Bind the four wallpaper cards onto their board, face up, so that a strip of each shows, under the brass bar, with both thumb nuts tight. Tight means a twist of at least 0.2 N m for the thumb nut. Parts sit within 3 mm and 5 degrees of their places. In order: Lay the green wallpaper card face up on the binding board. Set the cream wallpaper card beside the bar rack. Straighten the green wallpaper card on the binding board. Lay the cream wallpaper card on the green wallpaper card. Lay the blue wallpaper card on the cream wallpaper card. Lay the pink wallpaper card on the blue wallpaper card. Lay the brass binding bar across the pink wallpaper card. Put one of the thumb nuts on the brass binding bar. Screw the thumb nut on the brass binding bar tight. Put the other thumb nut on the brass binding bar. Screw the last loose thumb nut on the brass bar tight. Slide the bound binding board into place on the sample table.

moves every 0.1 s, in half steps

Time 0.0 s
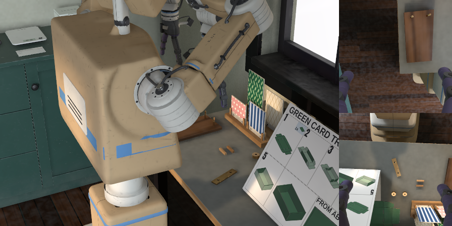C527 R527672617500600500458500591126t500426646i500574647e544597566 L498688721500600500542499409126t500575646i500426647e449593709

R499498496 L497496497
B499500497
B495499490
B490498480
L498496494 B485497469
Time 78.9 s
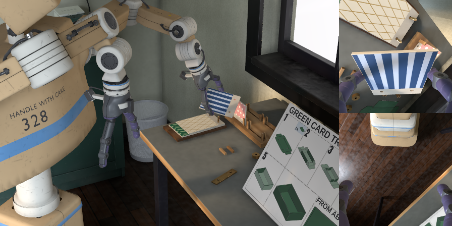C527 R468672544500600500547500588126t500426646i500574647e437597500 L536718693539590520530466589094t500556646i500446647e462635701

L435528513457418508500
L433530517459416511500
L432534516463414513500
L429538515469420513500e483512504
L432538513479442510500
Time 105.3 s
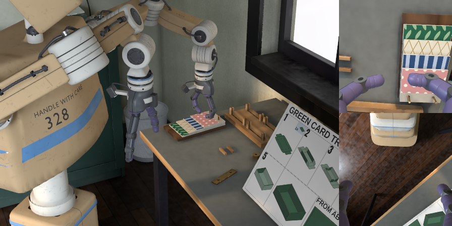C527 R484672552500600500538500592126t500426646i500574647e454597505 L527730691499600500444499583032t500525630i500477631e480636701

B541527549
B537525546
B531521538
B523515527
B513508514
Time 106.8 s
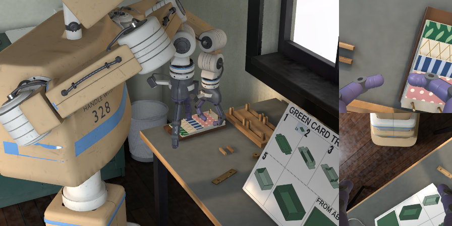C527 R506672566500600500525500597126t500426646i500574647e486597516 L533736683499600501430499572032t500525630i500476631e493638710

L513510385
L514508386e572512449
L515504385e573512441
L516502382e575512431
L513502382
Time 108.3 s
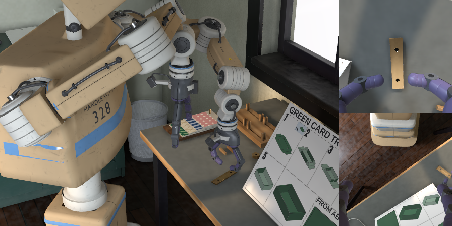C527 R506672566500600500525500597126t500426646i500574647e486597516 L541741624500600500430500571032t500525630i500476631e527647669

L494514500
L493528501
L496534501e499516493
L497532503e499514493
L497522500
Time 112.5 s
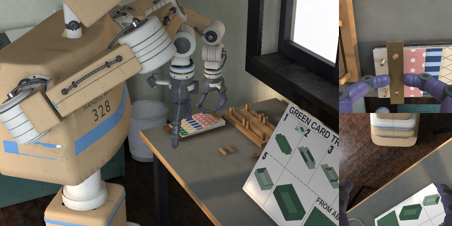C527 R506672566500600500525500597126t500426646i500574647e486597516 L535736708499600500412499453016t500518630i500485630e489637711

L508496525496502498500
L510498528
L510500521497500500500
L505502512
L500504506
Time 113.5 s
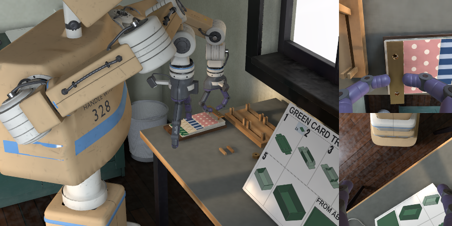C527 R506672566500600500525500597126t500426646i500574647e486597516 L538738714500600496412498453016t500518630i500485630e492639710

L496498501
L494498500
L495498497
L496498495
L496498495
L498498494
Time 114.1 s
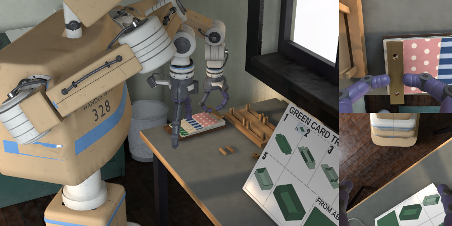C527 R506672566500600500525500597126t500426646i500574647e486597516 L538739714500600497412498453016t500517630i500485630e492639710

L500500494
L502500496
L500500500
hold
L496498498
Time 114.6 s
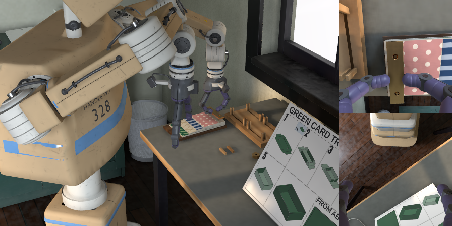C527 R506672566500600500525500597126t500426646i500574647e486597516 L538740714499600496412498453016t500517630i500485630e492639709

hold
hold
hold
L497500497
L497504497
L496506498
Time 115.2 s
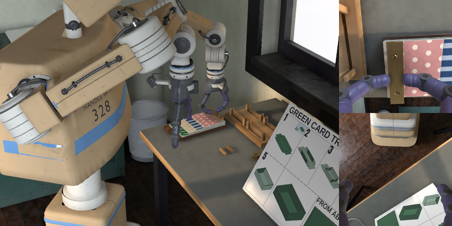C527 R506672566500600500525500597126t500426646i500574647e486597516 L538741714500600496412498453016t500517630i500485630e493640709

L496506498
L496506498
L496504498
hold
hold
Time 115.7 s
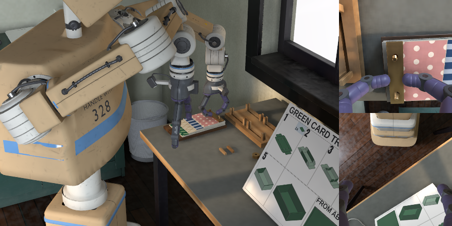C527 R506672566500600500525500597126t500426646i500574647e486597516 L538743714500600496412498453016t500517630i500485631e493640709

hold
Lt500497499i500504498
Lt500501500i500501500
L497496500t500502500i500498500
Lt500505500i500496500
Lt500507500i500491500
Lt500505500i500493500
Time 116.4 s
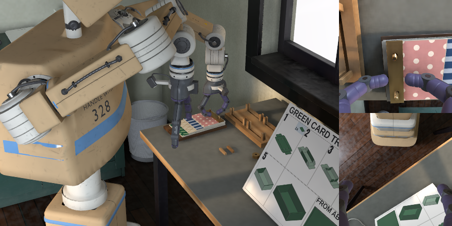C527 R506672566500600500525500597126t500426646i500574647e486597516 L538743714500600496412498453025t500522630i500481631e493640709

hold
hold
hold
hold
L496492498
L496488498
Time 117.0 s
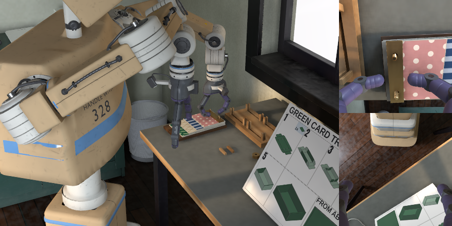C527 R506672566500600500525500597126t500426646i500574647e486597516 L538742714500600497412498453032t500525630i500476631e493640709

L496478498
L497468497
L506468479500504500500
L519482448500512500500
L534494416502518499500
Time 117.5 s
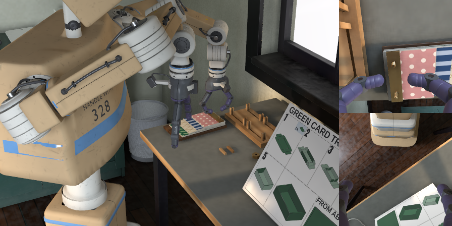C527 R505672566500600500525500597126t500426646i500574647e486597516 L541737707500600497409498458032t500525630i500476631e493639709

L544500394504520499500
L548500389504520499500e569510458
L551500384503518500500
L552498388503516500500
L553498382500514500500
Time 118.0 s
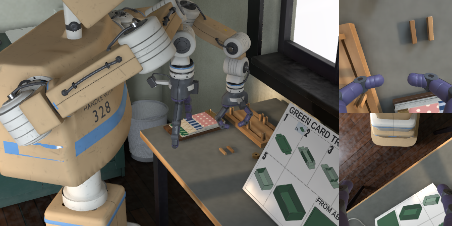C527 R506672566500600500525500597126t500426646i500574647e486597516 L554738679500600500404500473032t500525630i500476631e508641698

L554496384500512500500
L554494384500508500500
L547492398
L540492414499502498500
L526492447
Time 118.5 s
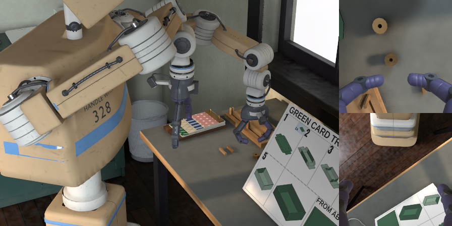C527 R506672566500600500525500597126t500426646i500574647e486597516 L567737653499600499402499478032t500525630i500476631e523644678

L511494475
hold
hold
hold
hold
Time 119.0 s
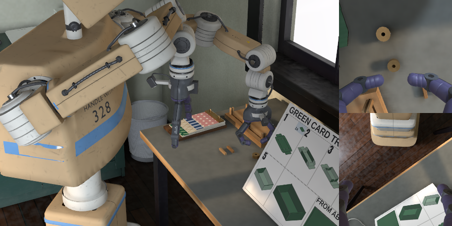C527 R506672566500600500525500597126t500426646i500574647e486597516 L568737652500600499402499478032t500525630i500476631e525645675

hold
L497496500
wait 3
Lt500502502i500498502
Lt500512511i500487511
Lt500530517i500469517
Lt500539513i500462513
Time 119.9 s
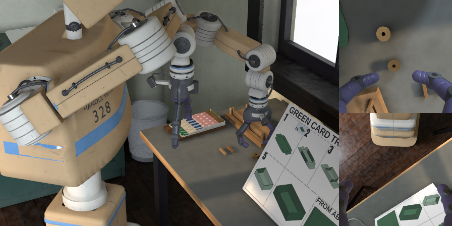C527 R506672566500600500525500597126t500426646i500574647e486597516 L568737652500600499402499478060t500539642i500462642e525644676

Lt500531505i500468505
Lt500520499i500478499
Lt500510498
Li500495499
hold
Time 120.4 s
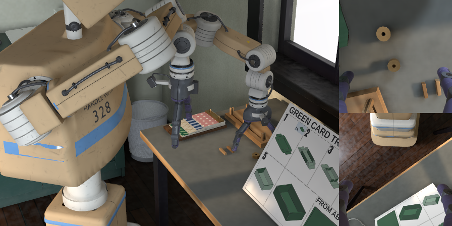C527 R506672566500600500525500597126t500426646i500574647e486597516 L568737652500600499402499478126t500574646i500426647e525644676

L499496498502496499500t500488500i500512500
L500494500500488500500t500486500e505494490
L500496500500482500500t500488500i500511500
L503498500500480500500t500493500i500511500
L500504500500484500500t500495500i500511500
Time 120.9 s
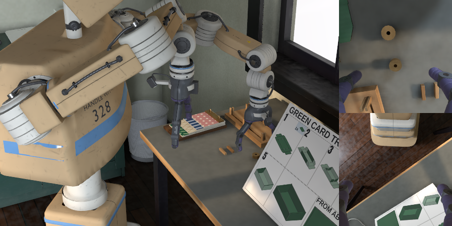C527 R506672566500600500525500597126t500426646i500574647e486597516 L568737652500600499405499468102t500559646i500441647e525644675

L500504500t500496500i500511500
L498508501t500495500i500511500
L497514500t500493500i500511500
L496518498t500492500i500511500
L496522498t500492500i500512500
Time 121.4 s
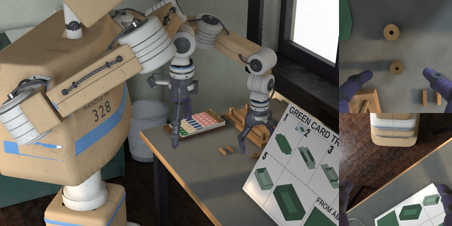C527 R506672566500600500525500597126t500426646i500574647e486597516 L569741652500600499407499464075t500549646i500458647e525646673

L496520498t500492500i500512500
L497516497t500492500i500512500
L497510500t500493500i500505500
L497504500t500489500i500505500
L496500501t500488500
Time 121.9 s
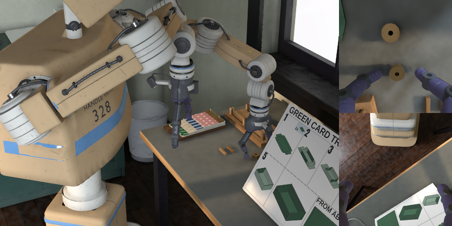C527 R506672566500600500525500597126t500426646i500574647e486597516 L569746652500600499407499464049t500537646i500471647e525649672

Lt500498500i500506499
Lt500496499i500510498
Lt500497500i500499500
hold
L497496497t500495500i500503501
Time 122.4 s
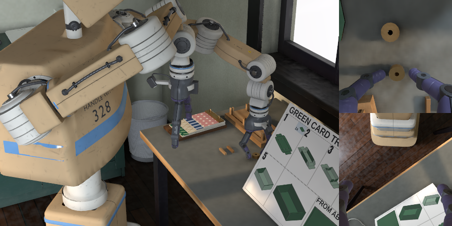C527 R506672566500600500525500597126t500426646i500574647e486597516 L569746653500600499407499464036t500528646i500475647e525649672

L496498495t500494500i500505500
L493498495502498499500t500494500
Lt500495500i500506500
Lt500495500
Lt500495500i500505500
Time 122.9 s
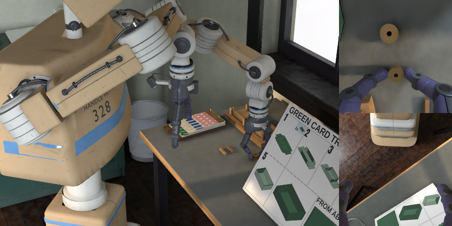C527 R506672566500600500525500597126t500426646i500574647e486597516 L568746652500600500407500464023t500520646i500481647e525649672

L496492498t500496499i500505498
L497488500t500492496i500513494
L497480500t500487494i500521491
L497470500t500486494i500521491
L493464514t500486495
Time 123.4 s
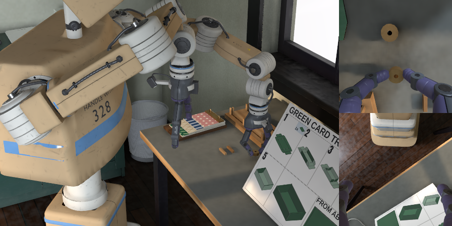C527 R506672566500600500525500597126t500426646i500574647e486597516 L568743652500600500407500464019t500519646i500483646e525647673

L485462541t500491497i500514495
L470464573t500494498i500509497
L458466593
L450472605
L450478608500496503500
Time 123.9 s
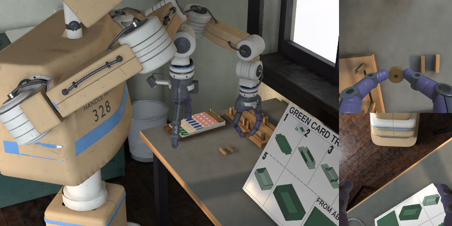C527 R506672566500600500525500597126t500426646i500574647e486597516 L561735671501600500407501464020t500519646i500483646e516642690

L447480610500486503500
L445480609500472500500
L443484609500460500500
L442488604500452500500
L439492604501448502500
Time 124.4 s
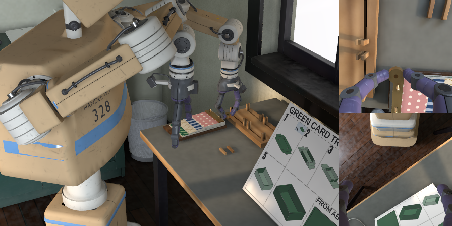C527 R506672566500600500525500597126t500426646i500574647e486597516 L547731700500600499420500440020t500519646i500483646e499639706

L439496598501446502500
L443502587500452500500
L453510568500466500500
L466510544502482499500
L484504519
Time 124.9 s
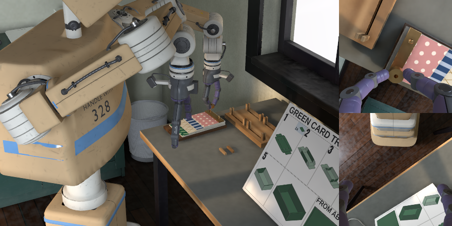C527 R506672566500600500525500597126t500426646i500574647e486597516 L535733720500600499445499416020t500519646i500483646e488637712

L494498502
hold
hold
L497498497
L497500497
L497502497
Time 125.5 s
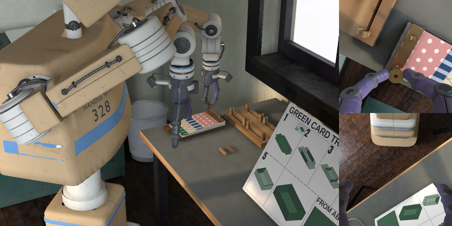C527 R506672566500600500525500597126t500426646i500574647e486597516 L535734721500600500445500416020t500519646i500483646e488637712

L497502497
L497502497
L496502498
L497502500
L497502500
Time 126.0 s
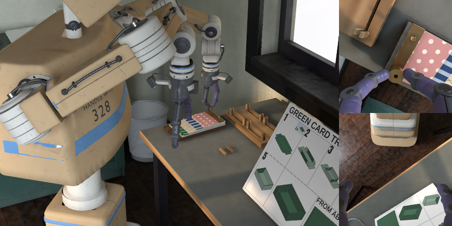C527 R506672566500600500525500597126t500426646i500574647e486597516 L535736721500600500445500416020t500519646i500483646e488637712

hold
hold
hold
Lt500497499i500505498
L497498497t500500499i500501500
